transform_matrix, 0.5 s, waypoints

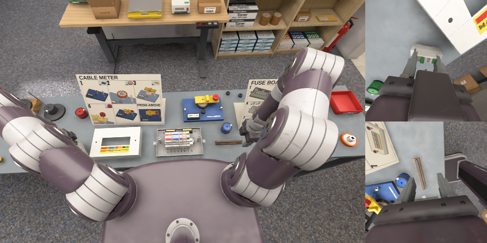R 286 -326 135, 0 0 -100, -100 3 0, 55. L 336 518 65, 0 0 -100, -84 -54 0, 44. Base. Camera 6 -4 904, 46 -4 -89, -8 -100 0
right matrix: -0.033 -0.999 0.001 0.286 -0.999 0.033 -0.002 -0.326 0.002 -0.001 -1.000 0.135; gripper: 0.055
left matrix: 0.535 -0.845 0.004 0.336 -0.845 -0.535 -0.001 0.518 0.004 -0.003 -1.000 0.065; gripper: 0.044
base: 0.000 0.000 0.000

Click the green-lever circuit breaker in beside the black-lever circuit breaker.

right matrix: -0.035 -0.999 -0.003 0.286 -0.999 0.035 -0.001 -0.326 0.001 0.003 -1.000 0.135
left matrix: 0.535 -0.845 -0.001 0.338 -0.845 -0.535 -0.007 0.514 0.006 0.004 -1.000 0.121; gripper: 0.034
